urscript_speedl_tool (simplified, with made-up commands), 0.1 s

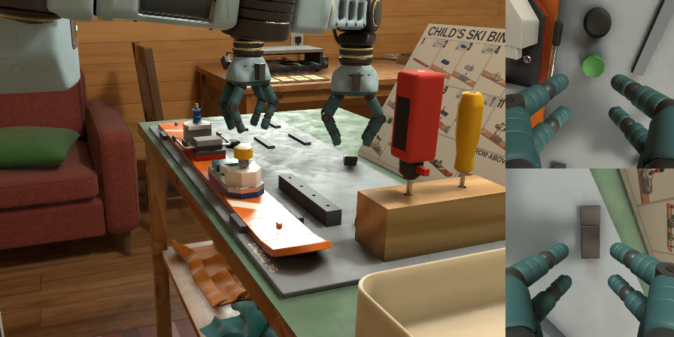R 183 250 987, 0 100 0, 99 0 -12, 38, tips 19 -27 131, 19 27 131, -19 27 131, -19 -27 131. L -10 245 1084, -1 100 0, 82 1 57, 39, tips 19 28 131, 19 -28 131, -19 -28 131, -19 28 131. Base. Camera 1140, 0 30 95, 100 0 0

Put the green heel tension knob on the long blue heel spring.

right: speedl(in_tool([0.000, 0.000, 0.000, 0.00, 0.00, 0.00]), a=5)
right: rq_move(168)
right: set_thumb([0.000, 0.000, 0.000])
right: set_index([0.000, 0.000, 0.000])
right: set_middle([0.000, 0.000, 0.000])
right: set_ring([0.000, 0.000, 0.000])
left: speedl(in_tool([0.003, 0.006, 0.000, 0.03, 0.00, -0.17]), a=5)
left: rq_move(165)
left: set_thumb([0.000, 0.000, 0.000])
left: set_index([0.000, 0.000, 0.000])
left: set_middle([0.000, 0.000, 0.000])
left: set_ring([0.000, 0.000, 0.000])
set_base([0.000, 0.000, 0.00])
